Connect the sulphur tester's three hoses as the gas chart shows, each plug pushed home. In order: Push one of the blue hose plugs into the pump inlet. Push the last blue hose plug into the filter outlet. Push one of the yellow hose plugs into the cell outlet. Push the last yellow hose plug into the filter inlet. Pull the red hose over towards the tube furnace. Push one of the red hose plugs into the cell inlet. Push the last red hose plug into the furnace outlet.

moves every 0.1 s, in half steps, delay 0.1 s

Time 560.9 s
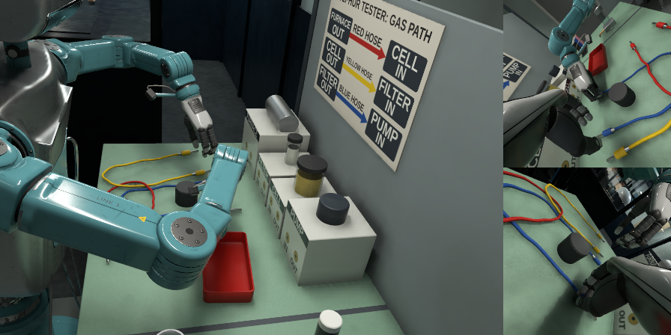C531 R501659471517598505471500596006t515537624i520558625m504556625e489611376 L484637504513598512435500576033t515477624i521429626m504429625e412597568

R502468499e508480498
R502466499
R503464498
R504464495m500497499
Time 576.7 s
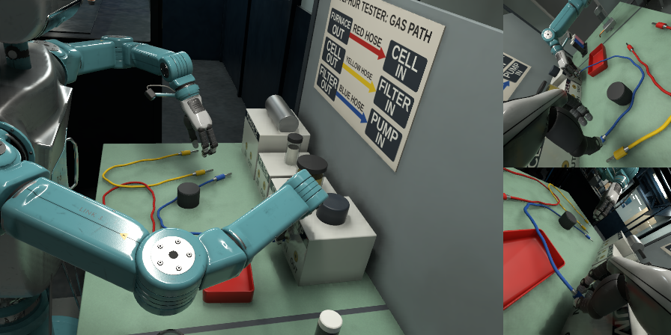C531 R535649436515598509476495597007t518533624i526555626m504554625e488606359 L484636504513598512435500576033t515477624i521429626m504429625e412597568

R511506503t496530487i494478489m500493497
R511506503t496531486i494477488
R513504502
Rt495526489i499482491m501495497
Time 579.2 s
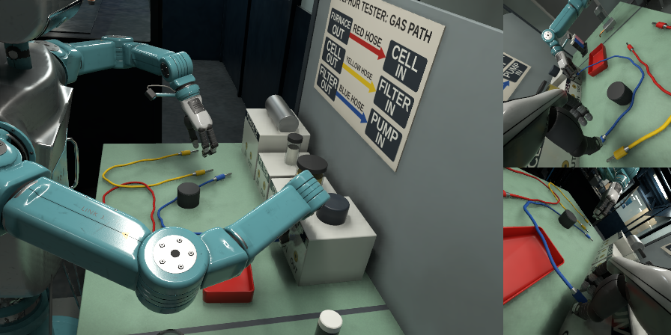C531 R535649436516598509476495597029t515525625i521568625m503571626e487606359 L484637504513598512435500576033t515477624i521429626m504429625e412597568

R478504495m500498499
R486502497m501498499
hold
hold
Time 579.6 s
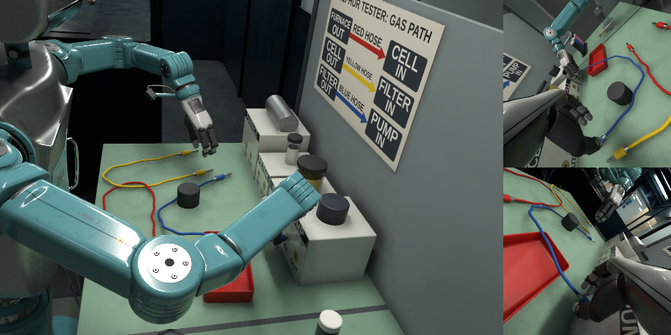C531 R532650435516598509476495597028t515525625i521568625m504569625e486607356 L484637504513598512435500576033t515477624i521429626m504429625e412597568

hold
R501502497
hold
R501502497
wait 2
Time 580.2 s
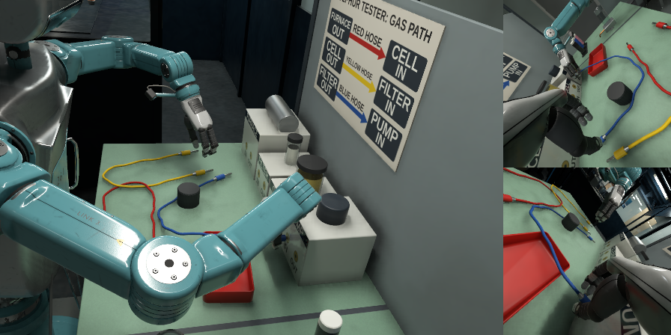C531 R532650435516598509476495597028t515525625i521568625m504569625e486607356 L484637504513598512435500576033t515477624i521429626m504429625e412597568

Rt500504500i500498500m500497500
Rt500506500i500496500m500495500
Rt500506500m500495500
Rt500505500i500496500m500495500
Rt499505500i500496500m500495500
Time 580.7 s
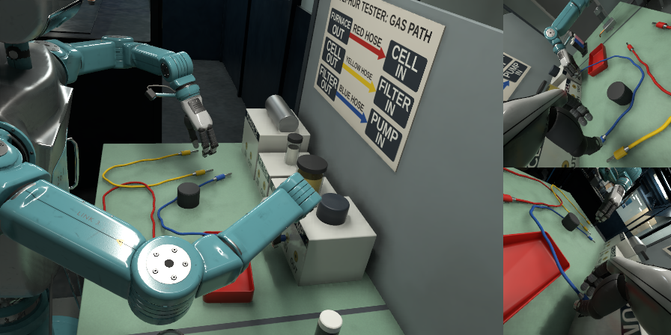C531 R532650435516598509476495597017t516531625i521564625m504563625e486607356 L484637504513598512435500576033t515477624i521429626m504429625e412597568

Rt499501500i500496500m500495500
Ri500496500m500495500
Ri500496500m500499500
Ri500496500
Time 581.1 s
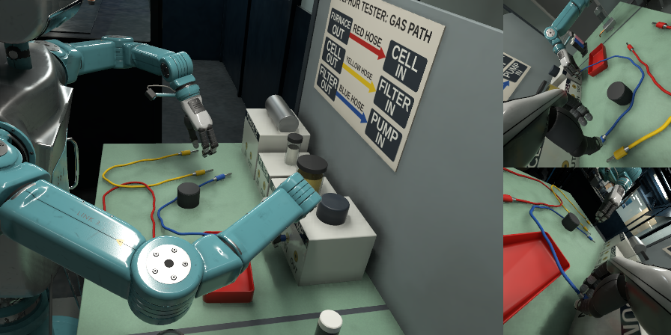C531 R532650435516598509476495597013t515532625i521559625m504559626e486607356 L484637504513598512435500576033t515477624i521429626m504429625e412597568

Ri500495500
Ri500495500
Rt500503499i500499500m500499499
Rt501511497i500496498m500496498
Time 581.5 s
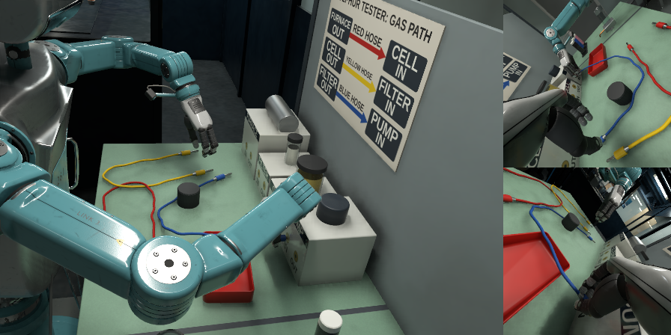C531 R532650435516598509476495597011t515532625i521556626m504559626e486607356 L484637504513598512435500576033t515477624i521429626m504429625e412597568

Rt502519494i499491496m500494498
R503500501t502523492i499487494m500492497
R505500501
R508500502
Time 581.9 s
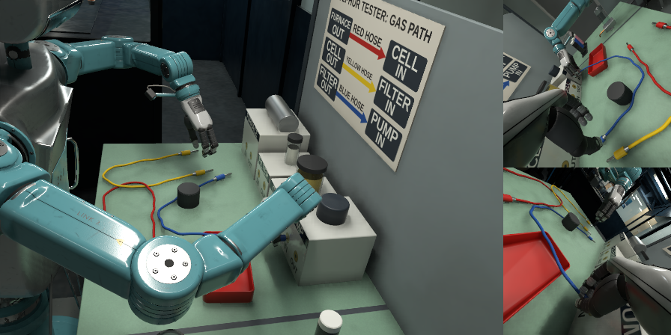C531 R532650435515598509476495597008t515534624i521555625m504558625e486607356 L484637504513598512435500576033t515477624i521429626m504429625e412597568

R511500503t502522492
R515500502
R516500504
R515500502
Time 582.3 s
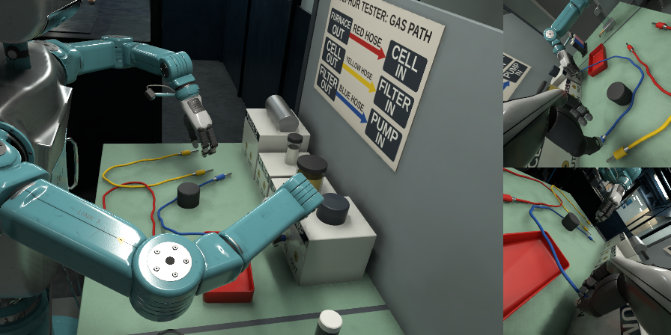C531 R533650435515599509475495597008t517534625i521555625m504558625e487607357 L484636504513598512435500576033t515477624i521429626m504429625e412597568

hold
R513500502
hold
hold
R514500503
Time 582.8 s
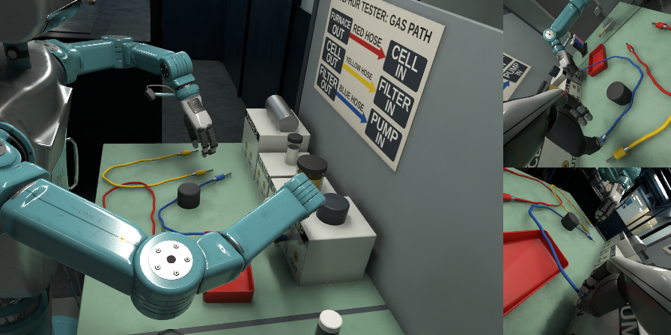C531 R533650435515599509475495597008t517534625i521555625m504558625e487607358 L484636504513598512435500576033t515477624i521429626m504429625e412597568

R516500504
R519500505
R518500503
R518500503
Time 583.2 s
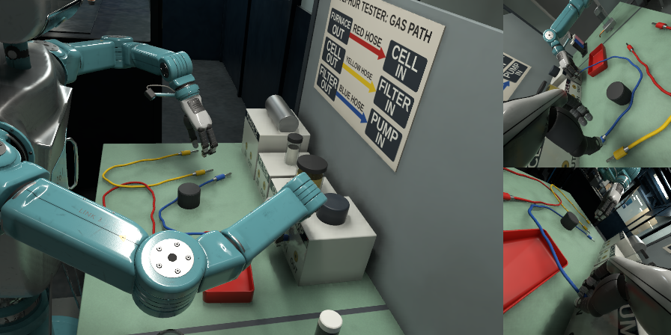C531 R534650436514599508475495597008t517534625i521555625m504558625e487607359 L483636504513598512435500576033t515477624i521429626m504429625e412597568

hold
hold
R513500502
R510500501
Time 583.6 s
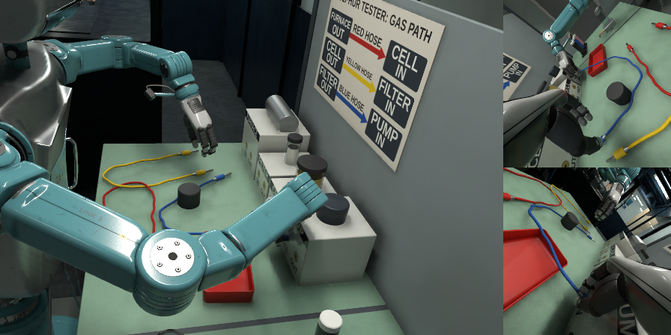C531 R534650436514599508475495597008t518534625i521555625m504558625e487607359 L483636504513598512435500576033t515477624i521429626m504429625e412597568

R504500500
R501500497
R496500498
R495500499
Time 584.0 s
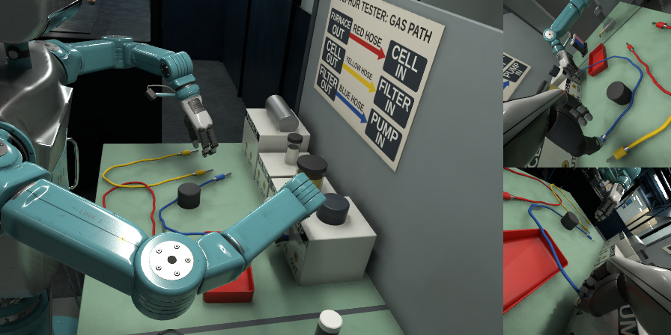C531 R534650435516598509475495597008t516534625i521556625m503559625e487607357 L484637504513598512435500576033t515477624i521429626m504429625e412597568

hold
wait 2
Rt501514495i500494497m501497498
Rt500501498i500505499m501505499
Rt500491500i500512501m500509500
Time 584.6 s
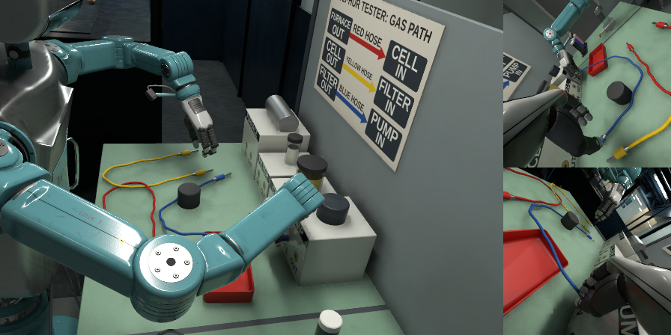C531 R534650435516598509476495597009t516535624i521556625m504560625e487607357 L484637504513598512435500576033t515477624i521429626m504429625e412597568

Rt500489500i500513501m500510500
Rt500490501m500506501
Rt500496500i500503500m500502500
hold
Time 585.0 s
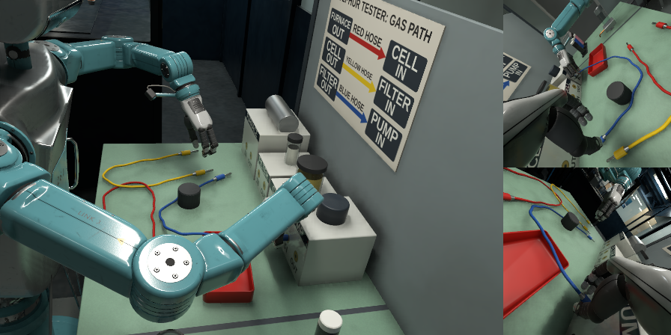C531 R533650435516598509476495597031t515524624i521570626m504569625e487607357 L484637504513598512435500576033t515477624i521429626m504429625e412597568

hold
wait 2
R500492500 L511506503497496499500i500501500
R500482500 L522514505495494499500t500493499i500505499m500502499
R499472498 L527522507493492497500t500498500i500503500m500502500
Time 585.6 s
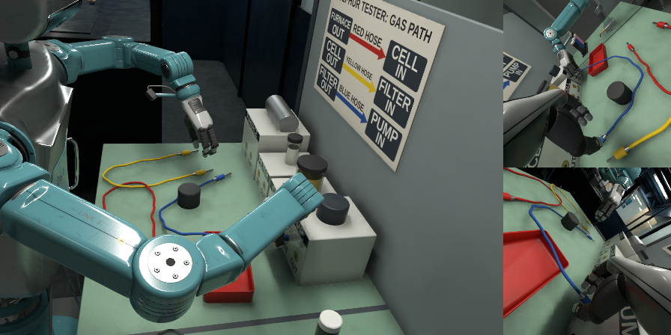C531 R533649435516598509476495597030t515524624i521569625m504569625e487606357 L485637504513599511434501575033t515477624i521430625m504429625e413598568

R497468499 L530528507495492496500t500496499i500504499
R495466499e503478493 L529534508496492498500t501489497i500508498m500505499
R495466496498504501500 L529536508497494499500t499500500i500501500m500501500
R495466491496508500500 L523538507t500496500i500502500m500502500
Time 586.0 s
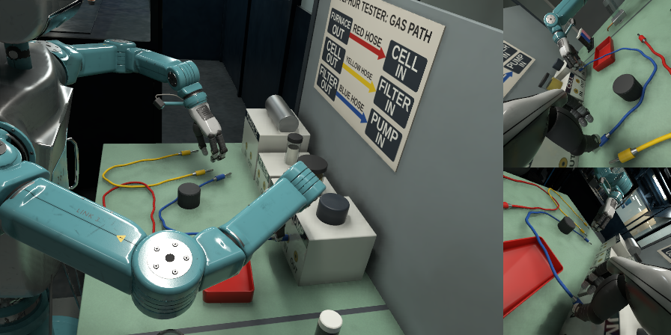C531 R532642435516598509476495597030t515524624i521569625m504569625e487602355 L491644506514599508430505571018t516468622i521437624m504433625e414601567

R495468489496510500500 L519538507499498498500t499507502i500495502m500499501
R495474489494512501500 L512534504i500496501
R497480490494510501500 L508528502m500499500
R499488494496506500500 L504518500
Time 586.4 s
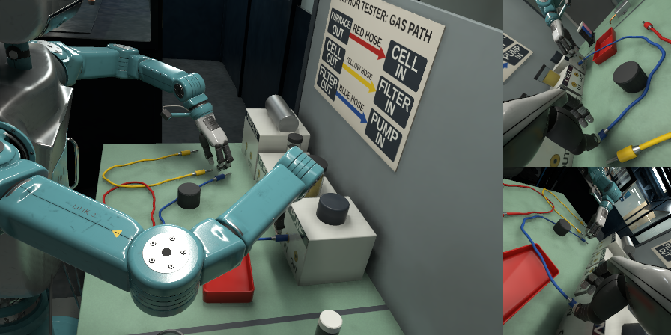C531 R532636433516599504484499599030t515524624i521569625m504569625e487599353 L495651507515599507429505570026t515474624i521433626m504432625e415604566

hold
L500500500
hold
hold
hold
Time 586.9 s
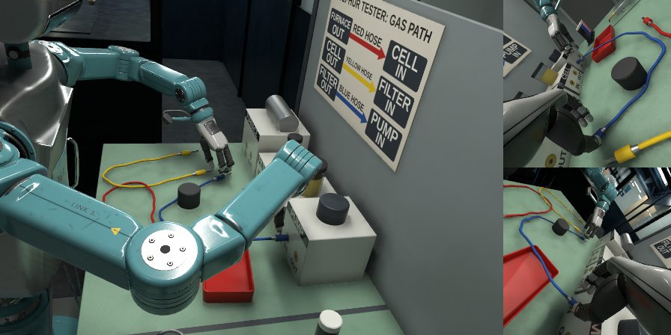C531 R531635432516599502485500599030t515524624i521569625m504569625e487598353 L495652507515599507429506570027t515475624i521432626m504432625e415605566

L500508500500502500500
L500516500500504500500
L499524498500504500500
L499528498500504500500
L500528500500504500500
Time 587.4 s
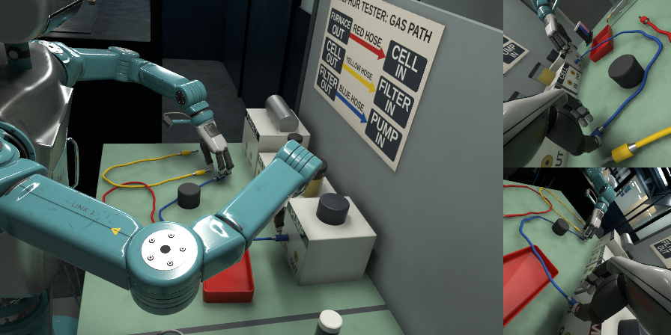C531 R532635432516599502485500599030t515524624i521569625m504569625e487598353 L495656507515599507431505572027t515475624i521432626m504432625e415607565

L500522500500504500500
L500512500
hold
hold
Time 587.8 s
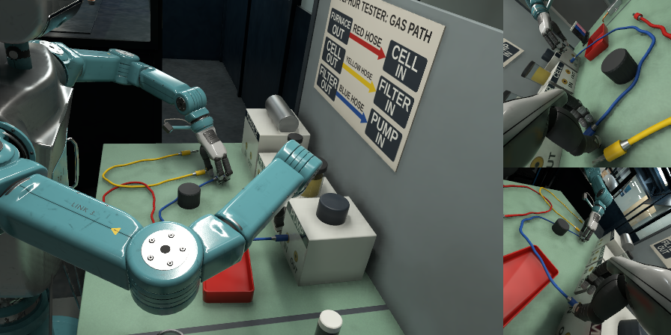C531 R531635432516599502485500599030t515524624i521569625m504569625e487598353 L495659507515599507432505573028t515475624i521432626m504432625e415608565

Lt500496500i500503500m500503500
Lt500494500i500506500m500505500
hold
Lt501495500i500506500m500505500
Lt501495500i500506500m500505500
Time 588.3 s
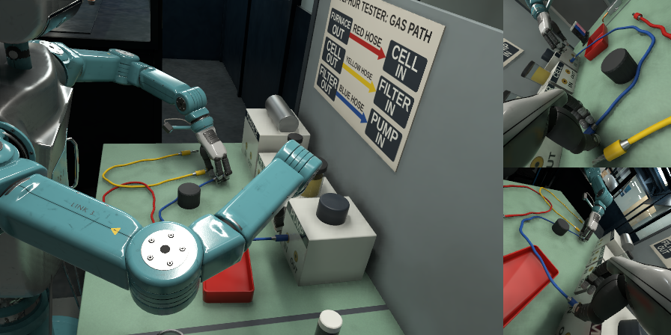C531 R531635432516599502485500599030t515524624i521569625m504569625e487598353 L495659507515599507432505573018t514471624i521438626m504437625e415608565

Lt501495500i500506500m500505500
Lt501495500i500506500m500505500
Lt501499500i500503500m500505500
Lt501496499i500503499m500501500
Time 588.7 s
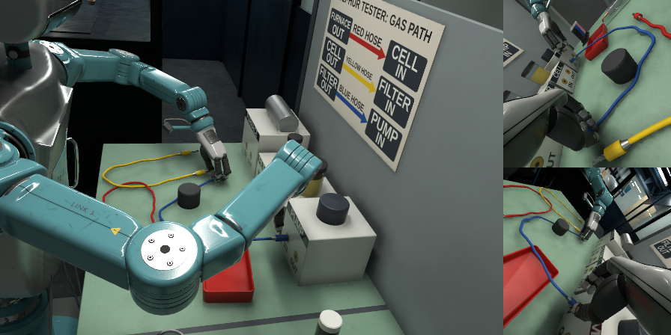C531 R531635432516599502485500599030t515524624i521569625m504569625e487598353 L495659507515599507432505573010t514468625i521443626m504442626e415607565

L500504500t501491498i500505498m500501499
Lt502487496i499507497m500502498
Lt502486496i499508497m500503498
Lt502486496i499509497m500504498
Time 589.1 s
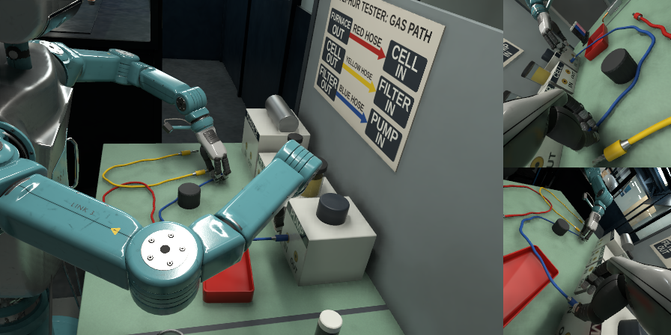C531 R531635432516599502485500599030t515524624i521569625m504569625e487598353 L495659507515599507432505573008t515467625i521444626m504442625e415608565

hold
L500500500
L499494498
L498484497e502486503
L496476498
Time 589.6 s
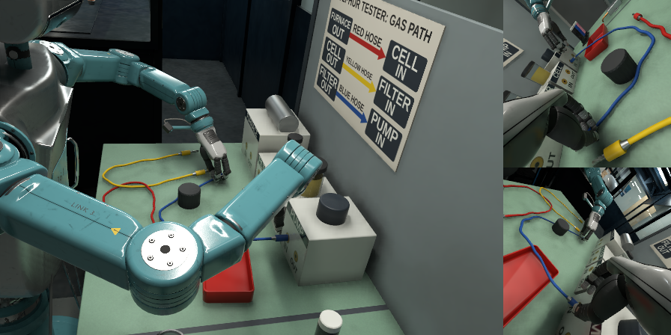C531 R532635432516599502485500599030t515524624i521569625m504569625e487598353 L495659507515599507432505573008t514466625i521444626m504443625e416606565

L496474498
L496474498
L496474498
L498478497
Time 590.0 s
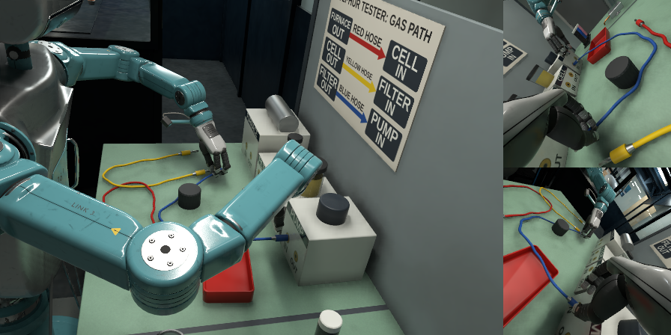C531 R532635432516599502485500599030t515524624i521569625m504569625e487598353 L494653506515599507432506573008t515466625i521444626m504443625e415604566

L499486498
hold
L500498500
hold
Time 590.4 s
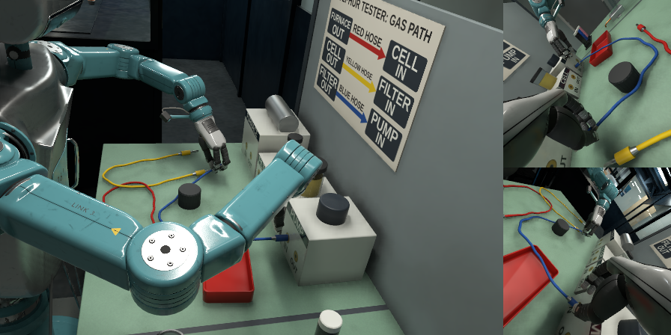C531 R532635432516599502485500599030t515524624i521569625m504569625e487598353 L494651506515599507432505573008t515466625i521444626m504443625e415603566

hold
L496486498500502500500
L491472496
L488464496500502500500
L486462497500504500500
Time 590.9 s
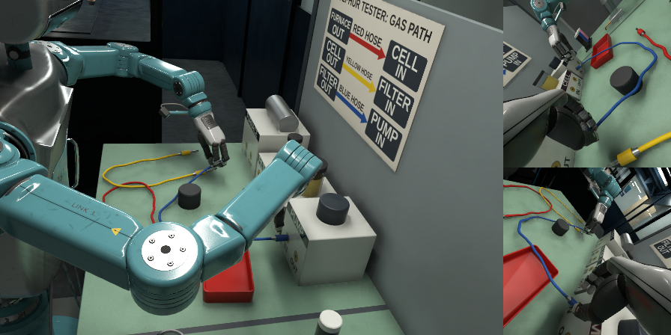C531 R531635432516599502485500599030t515524624i521569625m504569625e487598353 L492646505515599507433506574008t515466625i521444626m504443625e415602567

L487458494500504500500
L486456492501506502500
L487456489501506502500
L488456488498508501500
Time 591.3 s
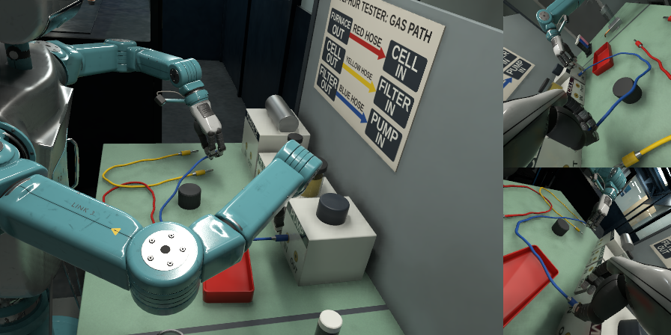C531 R532635432516599502485500599030t515524624i521569625m504569625e487598353 L490637504515599506436505576008t515466625i521444626m504443625e415598567

L490458487498510501500
L491462485500510500500
L496466479500512500500
L501470471499514503500
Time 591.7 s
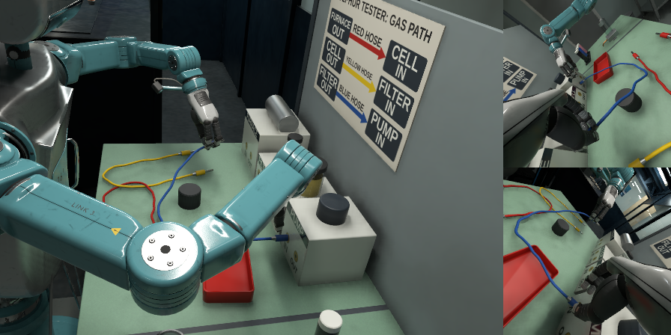C531 R531635432516599502485500599030t515524624i521569625m504569625e487598353 L488629500516599505442505581008t515466625i521444626m504443625e417596567

L506472459499516503500t500487496
L512474446498518501500e549488477
L515478437498520501500
L518484437500520500500
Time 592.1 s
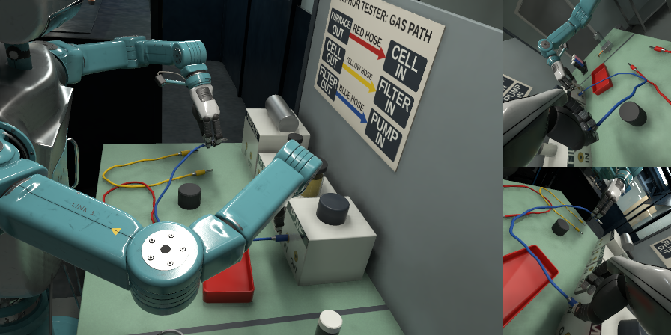C531 R531635432516599502485500599030t515524624i521569625m504569625e487598353 L490624490515599502452505588007t514466625i521444626m504443625e427594562

L521494443500520500500
L524506448498518501500
L534520456498518501500
L543530462498518501500
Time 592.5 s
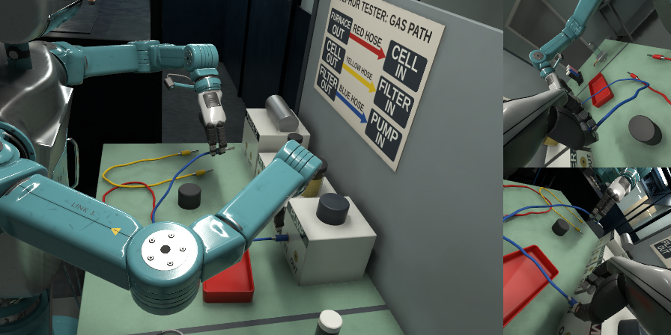C531 R531635432516599502485500599030t515524624i521569625m504569625e487598353 L495624478514599500465505594007t514466625i521444626m504443625e437596554

L547538474500518500500
L542540484500516500500
L534542498500514500500
L527540509499512498500
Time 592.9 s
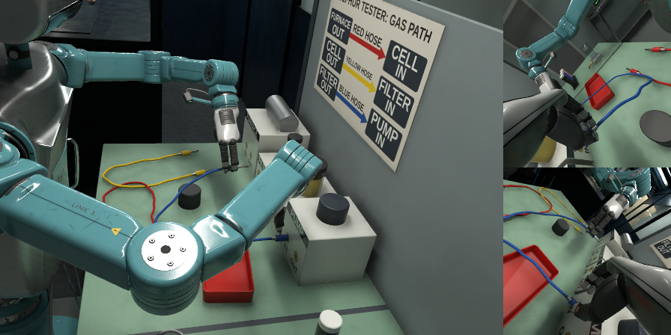C531 R532635432516599502485500599030t515524624i521569625m504569625e487598353 L504633475513599498476505597007t514466625i521444626m504442625e444600547

L521542515500510500500t502486496
L519542519500508500500
L518540517500506500500
L518536517500504500500
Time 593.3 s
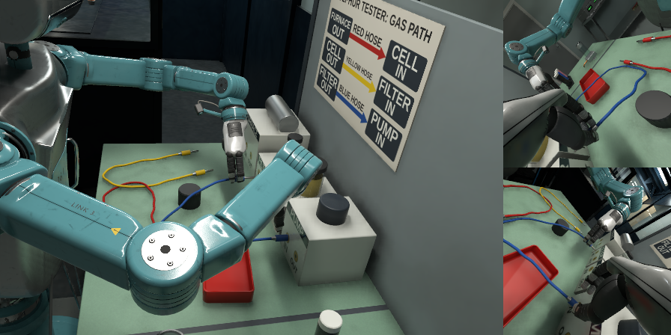C531 R532635432516599502485500599030t515524624i521569625m504569625e487598353 L508641478513599497483506598007t514466625i521444626m504442625e444605546

L515532517
L515528517e501504497
L513524518
L512518516
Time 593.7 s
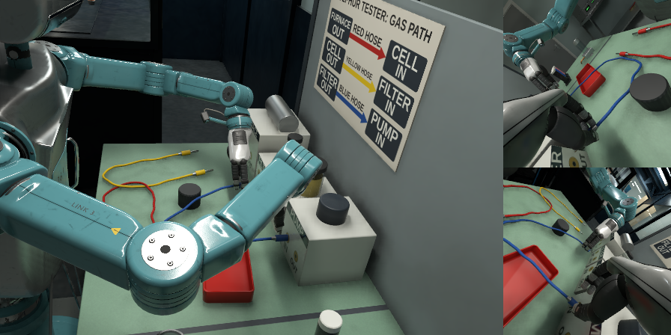C531 R532635432516599502485500599030t515524624i521569625m504569625e487598353 L511647482513599497483505598007t514466625i521444626m504442625e444606545

L506512510
hold
hold
hold
L505498501
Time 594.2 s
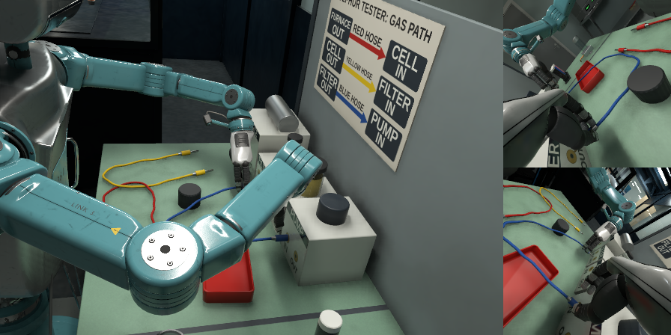C531 R531635432516599502485500599030t515524624i521569625m504569625e487598353 L512649483513599497483505598007t514466625i521444626m504443625e444607545

L509498504
L512498504499498503500
L510500505
hold
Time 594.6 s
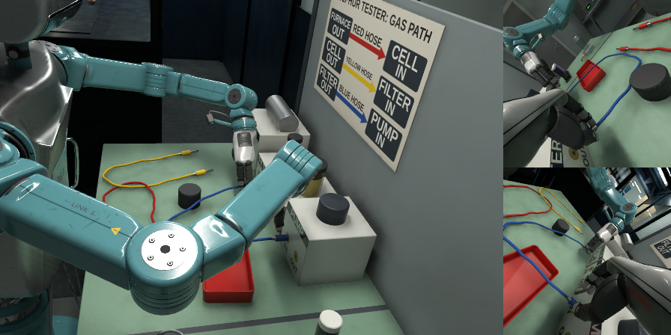C531 R532635432516599502485500599030t515524624i521569625m504569625e487598353 L514649484512599497482506598007t514466625i521444626m504443625e445607544

hold
hold
L504500500
L510500501
L514500503
